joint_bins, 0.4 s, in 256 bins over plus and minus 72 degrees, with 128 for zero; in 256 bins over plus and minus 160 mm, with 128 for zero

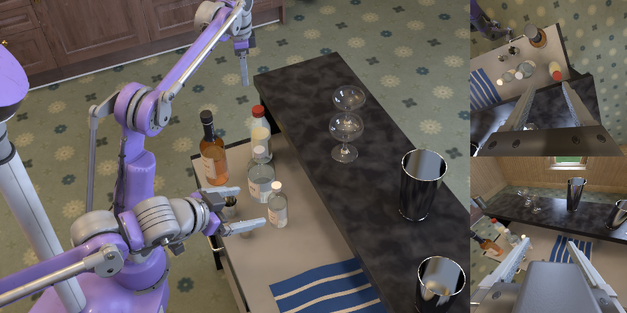R joints -52 -19 87 16 34 -16, 261 240 469, 33 75 -57, 86 -49 -15, 80. L joints 88 21 86 7 90 -57, 18 717 388, 0 0 -100, -51 86 0, 56. Torso joints 304. Camera 623 -348 1357, -37 58 -73, 89 44 -10

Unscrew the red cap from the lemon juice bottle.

125 146 163 163 120 81 255 126 138 145 128 128 141 179 128
